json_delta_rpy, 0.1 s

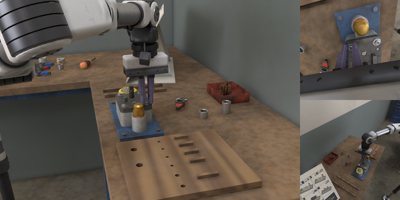R 572 -41 78, 0 0 -100, -100 -1 0, 10. Base. Camera 400 -822 383, 21 91 -36, 97 -24 -3

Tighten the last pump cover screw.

{"arm": {"grip": 0.00}}
